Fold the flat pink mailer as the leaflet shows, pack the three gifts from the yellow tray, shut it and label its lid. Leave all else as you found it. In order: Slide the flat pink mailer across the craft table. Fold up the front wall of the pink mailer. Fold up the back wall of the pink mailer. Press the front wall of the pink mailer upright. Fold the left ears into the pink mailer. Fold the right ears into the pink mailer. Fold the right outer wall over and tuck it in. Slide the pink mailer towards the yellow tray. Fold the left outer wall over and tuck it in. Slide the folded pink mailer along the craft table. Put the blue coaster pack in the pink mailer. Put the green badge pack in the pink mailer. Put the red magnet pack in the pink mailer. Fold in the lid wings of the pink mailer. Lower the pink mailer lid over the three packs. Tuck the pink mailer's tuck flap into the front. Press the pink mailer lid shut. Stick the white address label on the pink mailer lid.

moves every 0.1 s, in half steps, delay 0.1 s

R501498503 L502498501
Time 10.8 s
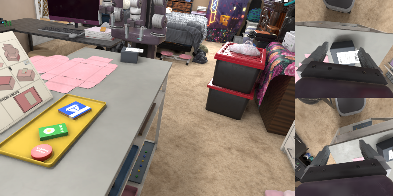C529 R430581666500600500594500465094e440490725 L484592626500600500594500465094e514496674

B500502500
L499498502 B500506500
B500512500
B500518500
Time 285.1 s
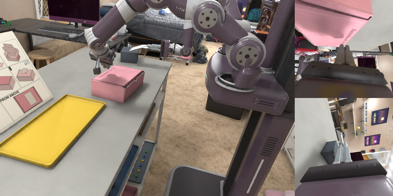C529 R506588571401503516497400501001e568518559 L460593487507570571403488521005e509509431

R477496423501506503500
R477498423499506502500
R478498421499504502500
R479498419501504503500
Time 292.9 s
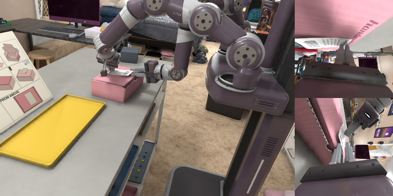C529 R490598490414523545478403508014e550516470 L464601502506569572403488521005e509515441

R531490486
R523492489
R511496496
hold
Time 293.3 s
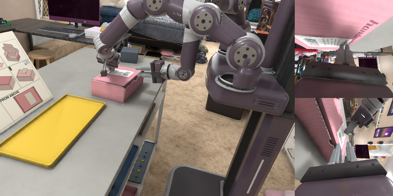C529 R496596487414524544478403508020e554514466 L464601502506569572403488521005e509515441

hold
hold
L504494500
L507486499
L520482496
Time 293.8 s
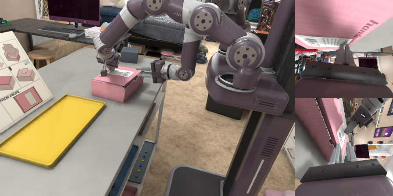C529 R496596487414524545478403508020e554514466 L464600502507570572403488521005e509515441

L534484489
L542494487
L540506486
L524510491
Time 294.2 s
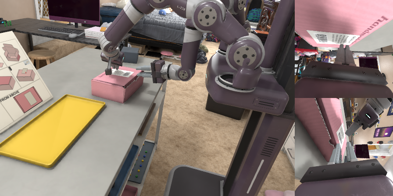C529 R496596487414523545478403508020e554514466 L470598500506570572403488520005e512509440

L508510497
L502510501
L502510501
hold
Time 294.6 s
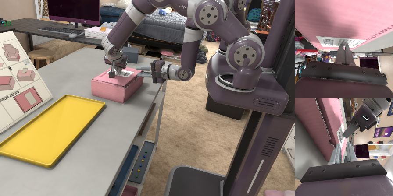C529 R496596487414524545478403508020e554514466 L473600499507570572403488521005e513509440

hold
hold
L502498501
L504490500
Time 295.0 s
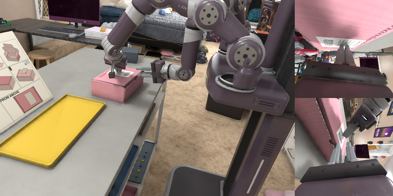C529 R496596487414524545478403508020e554514466 L473600499507569572403488521005e512509440

L520484494
L536484489
L544494486
L543504489
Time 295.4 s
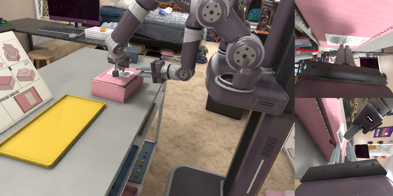C529 R496596487414524545478403508020e554514466 L478598497506570572403488521005e515505439

L527510495
L509512500
L502512501
L502510501
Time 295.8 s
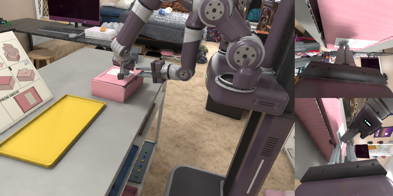C529 R496596487414524545478403508020e554514466 L482600496507569572403488521005e516503439

hold
L502510501
hold
hold
R512488517500500500510 L503490499
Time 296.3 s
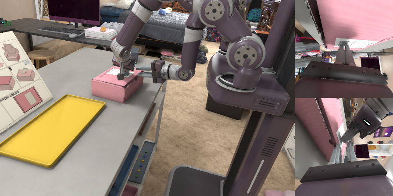C529 R496596487414523545478403508020e554514466 L482600496507569572403488521005e516504439

R519476534500500500523 L503468495498500499530
R524468542 L497440479
R525462545499500502512 L494426457499500502536
R525458545e502460532 L493432446e512472479
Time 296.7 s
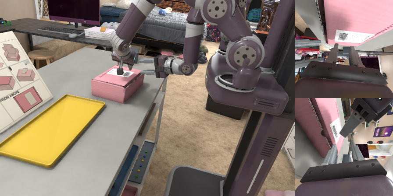C529 R500591494414524544477403508054e555509470 L482592492507569572403488521049e518499437

R526456548502502501513 L490442447500500500515e514466462
R523456549 L490450447
R522458551500500500512 L492454447498502499515
R524458551 L494452448
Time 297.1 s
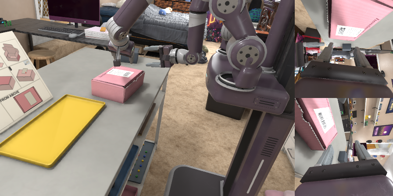C529 R505581505413524544478403508079e556500478 L479579480506570572403487520079e522490428

R524458547 L495452451
R516474527 L499472471
L500490491
hold
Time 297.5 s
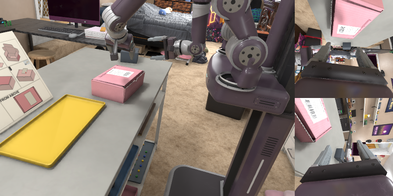C529 R509575512413524544478403508080e560492487 L478572472507570571403488521080e525485423

hold
hold
hold
L504496500
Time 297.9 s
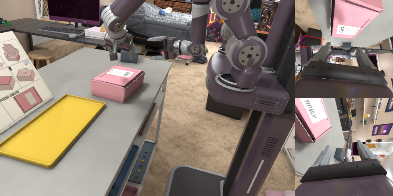C529 R508575512413524544478403508080e560493487 L478572472507570571403488521080e525485422

R503498499
L503498499
hold
hold
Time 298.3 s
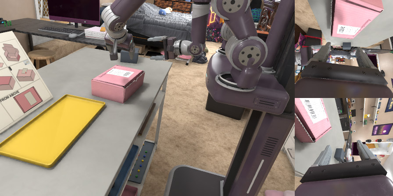C529 R508575512413524544478403508080e560492486 L478572472507570571403488521080e525485422

hold
hold
hold
hold
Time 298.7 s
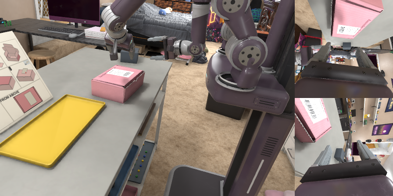C529 R508575512413524544478403508080e560492486 L478572472507570571403488521080e525485422

done
